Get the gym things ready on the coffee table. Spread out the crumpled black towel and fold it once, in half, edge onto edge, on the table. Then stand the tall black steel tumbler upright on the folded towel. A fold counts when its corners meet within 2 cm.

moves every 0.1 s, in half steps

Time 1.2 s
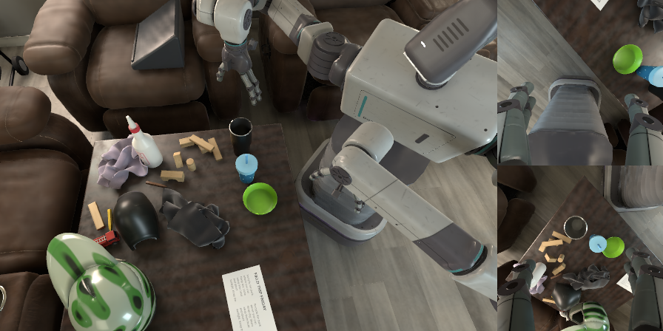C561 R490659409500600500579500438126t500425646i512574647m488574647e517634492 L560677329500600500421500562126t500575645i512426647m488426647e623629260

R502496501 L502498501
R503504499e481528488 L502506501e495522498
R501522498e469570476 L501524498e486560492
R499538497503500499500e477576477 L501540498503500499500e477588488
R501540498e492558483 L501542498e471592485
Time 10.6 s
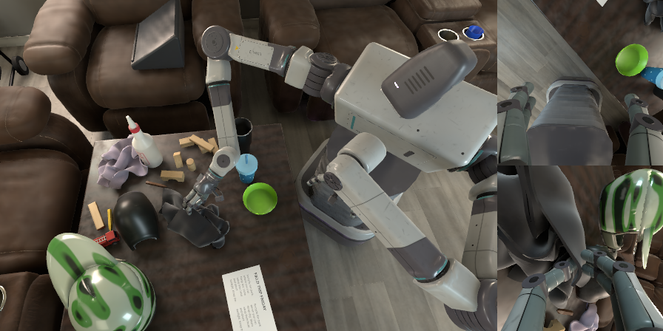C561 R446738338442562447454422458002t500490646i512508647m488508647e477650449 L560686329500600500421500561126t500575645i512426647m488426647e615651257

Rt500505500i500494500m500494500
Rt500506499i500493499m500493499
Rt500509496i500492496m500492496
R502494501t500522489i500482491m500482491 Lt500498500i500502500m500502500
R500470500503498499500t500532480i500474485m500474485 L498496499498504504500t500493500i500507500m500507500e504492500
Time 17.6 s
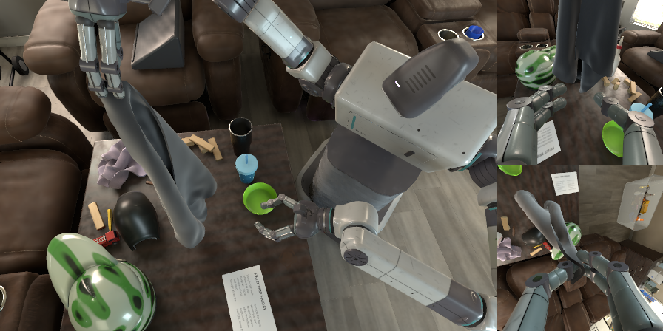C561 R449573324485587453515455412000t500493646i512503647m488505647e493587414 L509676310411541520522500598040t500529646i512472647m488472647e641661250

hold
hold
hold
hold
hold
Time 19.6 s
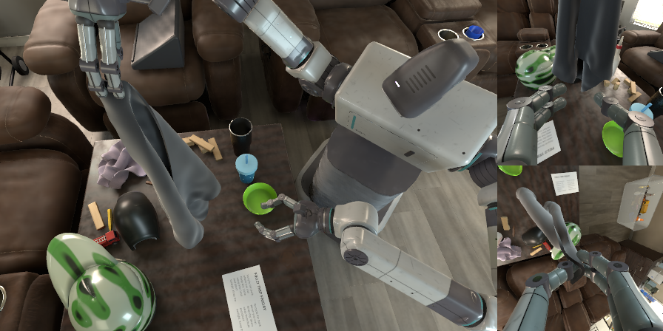C561 R449573324485587453515455412000t500493646i512503647m488505647e493587414 L509676310411541520522500598040t500529646i512472647m488472647e641661250

hold
hold
hold
hold
hold
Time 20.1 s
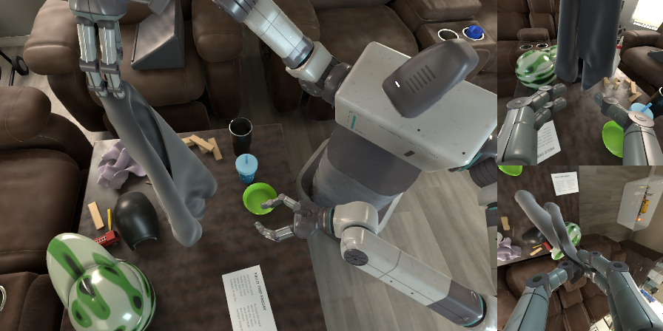C561 R449573324485587453515455412000t500493646i512503647m488505647e493587414 L509676310411541520522500598040t500529646i512472647m488472647e641661250

hold
hold
hold
hold
hold
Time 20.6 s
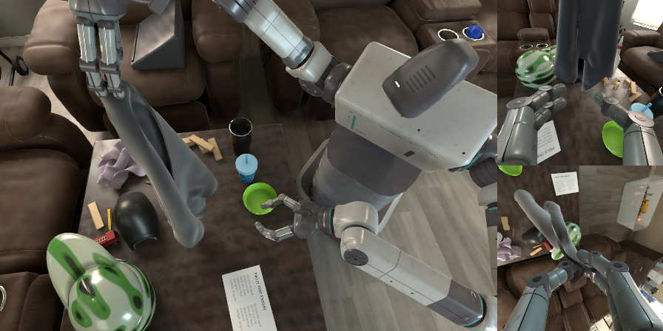C561 R449573324485587453515455412000t500493646i512503647m488505647e493587414 L509676310411541520522500598040t500529646i512472647m488472647e641661250

hold
hold
hold
hold
hold
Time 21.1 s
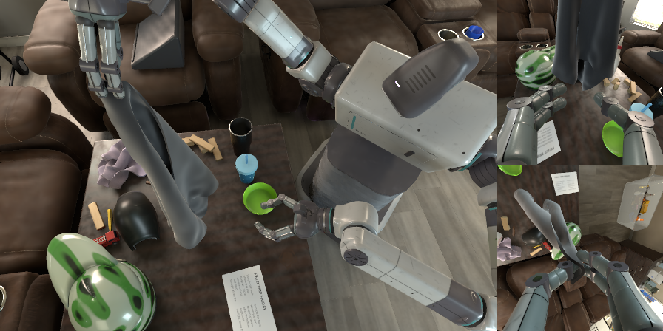C561 R449573324485587453515455412000t500493646i512503647m488505647e493587414 L509676310411541520522500598040t500529646i512472647m488472647e641661250

hold
hold
hold
hold
hold
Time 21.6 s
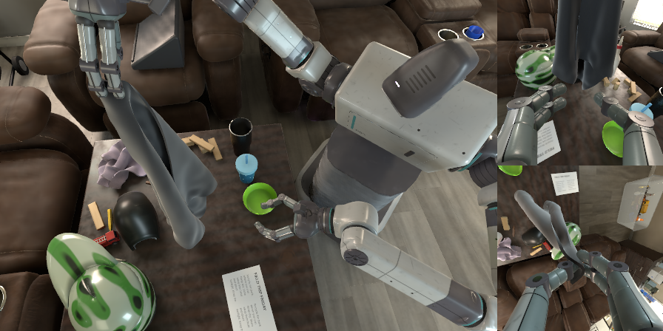C561 R449573324485587453515455412000t500493646i512503647m488505647e493587414 L509676310411541520522500598040t500529646i512472647m488472647e641661250

hold
hold
hold
hold
hold
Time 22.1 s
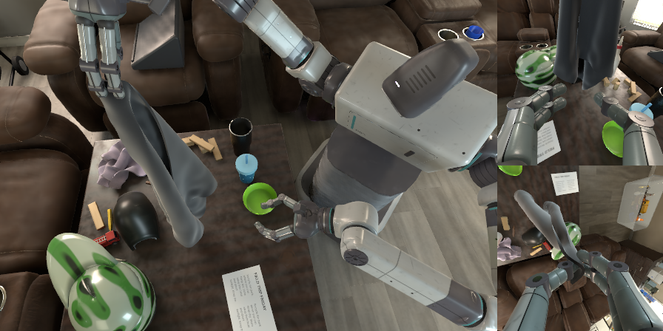C561 R449573324485587453515455412000t500493646i512503647m488505647e493587414 L509676310411541520522500598040t500529646i512472647m488472647e641661250

hold
hold
hold
hold
hold
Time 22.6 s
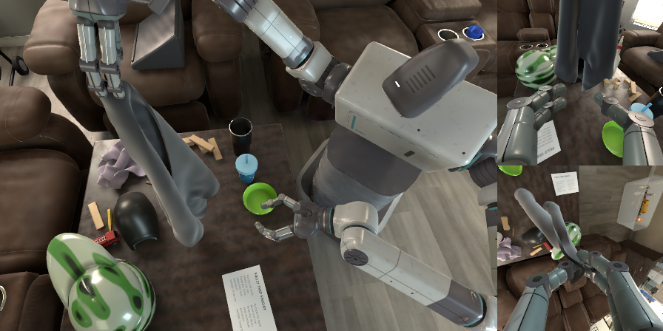C561 R449573324485587453515455412000t500493646i512503647m488505647e493587414 L509676310411541520522500598040t500529646i512472647m488472647e641661250

hold
hold
hold
hold
hold
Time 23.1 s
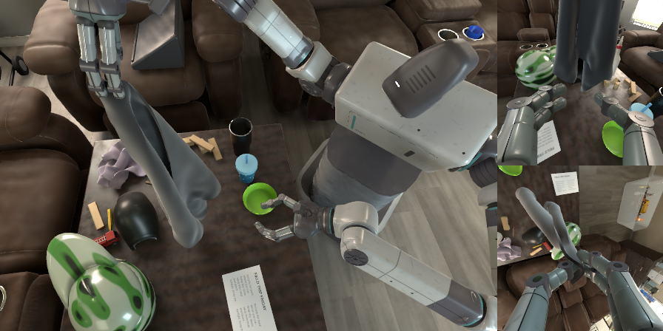C561 R449573324485587453515455412000t500493646i512503647m488505647e493587414 L509676310411541520522500598040t500529646i512472647m488472647e641661250

hold
hold
hold
hold
hold
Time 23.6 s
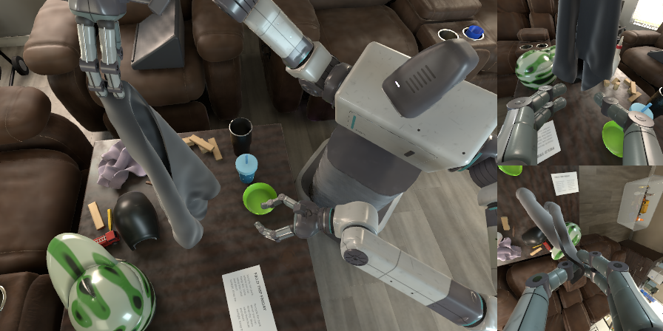C561 R449573324485587453515455412000t500493646i512503647m488505647e493587414 L509676310411541520522500598040t500529646i512472647m488472647e641661250

hold
hold
hold
hold
hold
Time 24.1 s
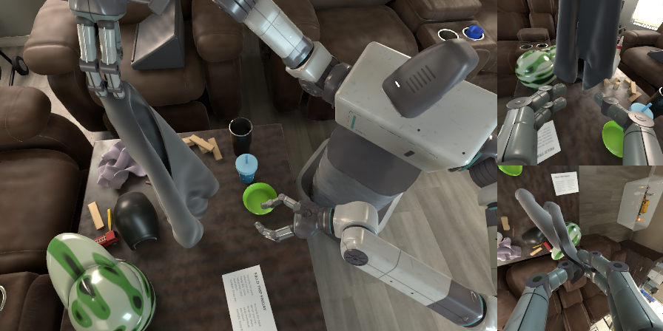C561 R449573324485587453515455412000t500493646i512503647m488505647e493587414 L509676310411541520522500598040t500529646i512472647m488472647e641661250

hold
hold
hold
hold
hold
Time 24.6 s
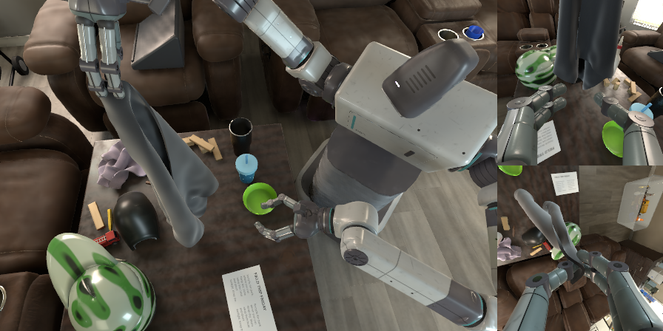C561 R449573324485587453515455412000t500493646i512503647m488505647e493587414 L509676310411541520522500598040t500529646i512472647m488472647e641661250

hold
hold
hold
hold
hold
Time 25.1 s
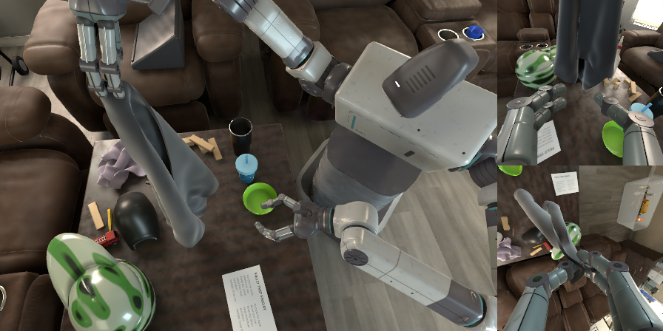C561 R449573324485587453515455412000t500493646i512503647m488505647e493587414 L509676310411541520522500598040t500529646i512472647m488472647e641661250

hold
hold
hold
hold
hold
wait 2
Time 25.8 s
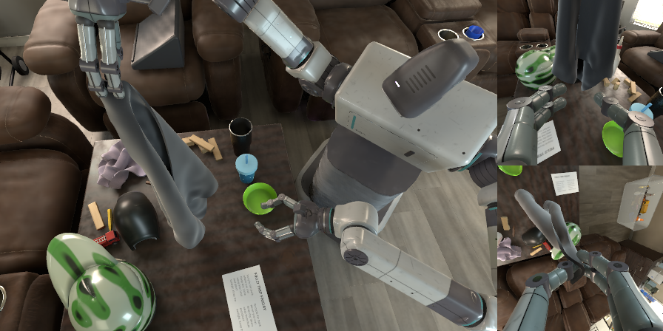C561 R449573324485587453515455412000t500493646i512503647m488505647e493587414 L509676310411541520522500598040t500529646i512472647m488472647e641661250

hold
hold
hold
hold
hold
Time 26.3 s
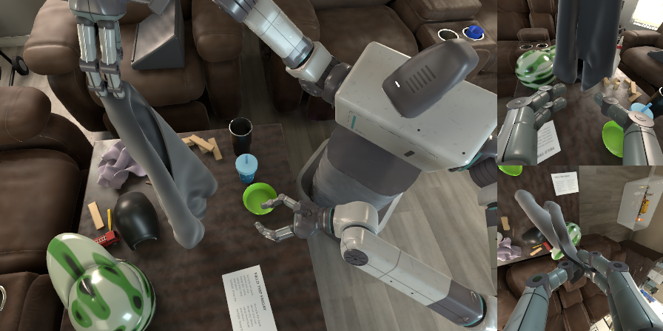C561 R449573324485587453515455412000t500493646i512503647m488505647e493587414 L509676310411541520522500598040t500529646i512472647m488472647e641661250

hold
hold
hold
hold
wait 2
L482462505500500504500t500496500i500504500m500504500
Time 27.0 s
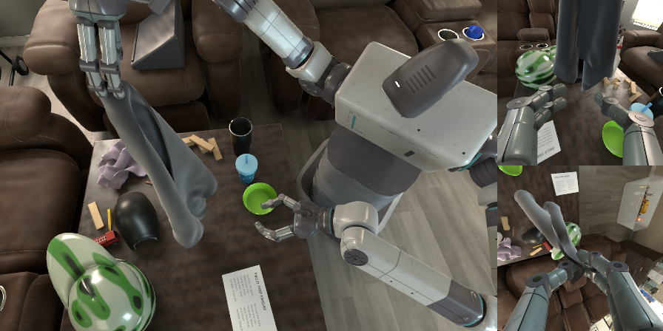C561 R449573324485587453515455412000t500493646i512503647m488505647e493587414 L509676310411541520522500598040t500529646i512472647m488472647e641661250

L462428512503500508500t500494498i500504499m500504499
L454414515502500510500t500497500i500502500m500502500e451470507
L453414512501500512500t500494498i500504499m500504499
L456416511501500512500t500501500i500501500m500501500
L454416510504500511500t500501500
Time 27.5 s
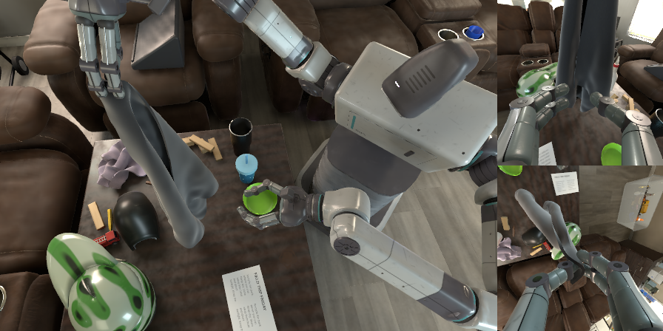C561 R449573324485587453515455412000t500493646i512503647m488505647e493587414 L497655313408533521522500598029t500523644i512477646m488477646e629653252

L456416511502500510500
L456416511501500512500t500501501
L456416511501500512500
L456418511503500512500
L455414513503500512500e455470524
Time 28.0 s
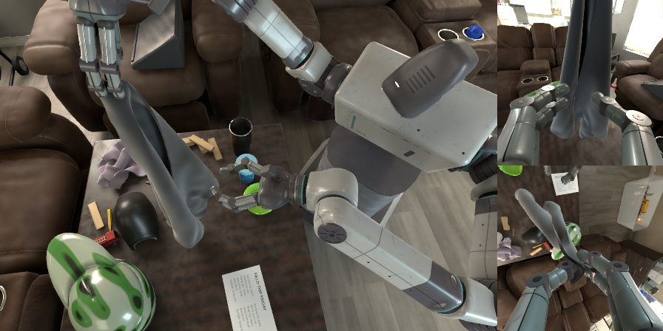C561 R449573324485587453515455412000t500493646i512503647m488505647e493587414 L483632316405524522522500597032t500525646i512476646m488476646e616646257

L456418511502500510500
L456416511502500510500
L460422511501498512500
L477452507
L497482503
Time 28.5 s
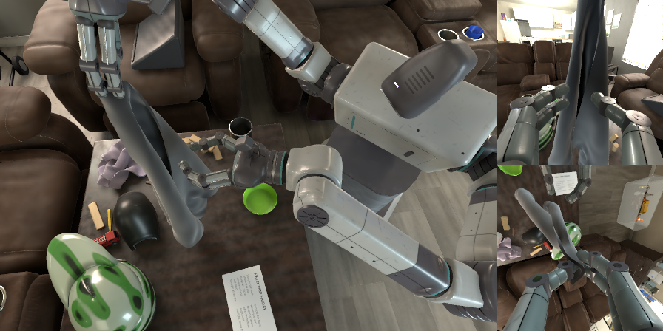C561 R449573324485587453515455412000t500493646i512503647m488505647e493587414 L472613318404516522522500598032t500525646i512476646m488476646e606638264

hold
hold
hold
L504496502
hold
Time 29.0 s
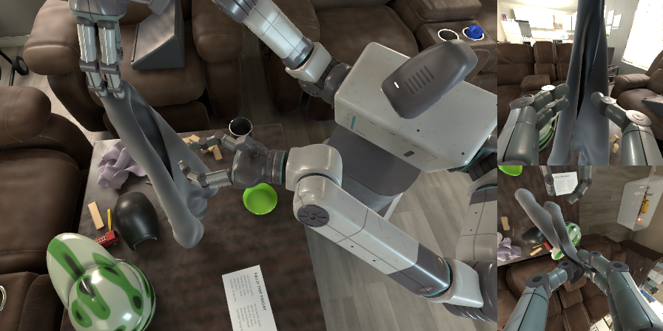C561 R449573324485587453515455412000t500493646i512503647m488505647e493587414 L472613318404516521522500598032t500525646i512476646m488476646e606638264

L504494502
hold
hold
hold
hold
hold
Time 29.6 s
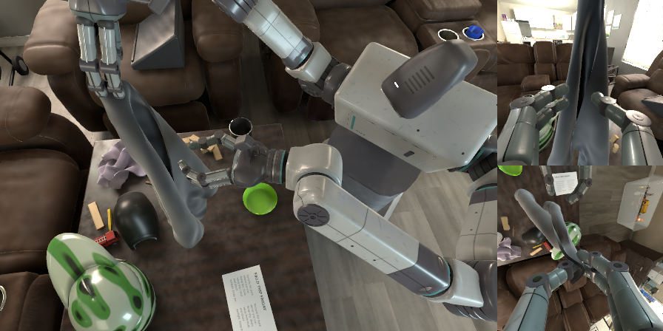C561 R449573324485587453515455412000t500493646i512503647m488505647e493587414 L472613318404516521522500598032t500525646i512476646m488476646e605637264

Le505492498
Le512470497
Le516458498
Le515456500
L504496502500504500500e513464501
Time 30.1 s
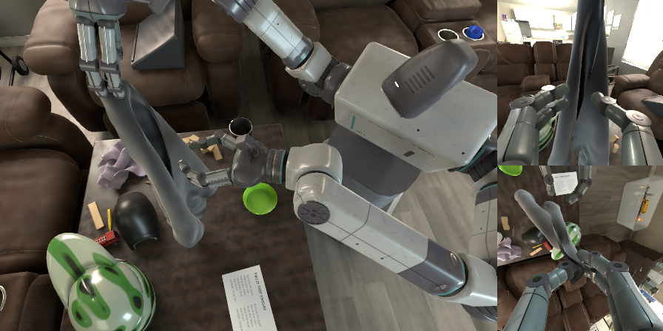C561 R449573324485587453515455412000t500493646i512503647m488505647e493587414 L472613318404515521522501598032t500525646i512476646m488476646e609628264

L497494503500516500500e490514502
L489488506500530500500
L486488507502538501500
L486486507502540501500
L487484510501538503500
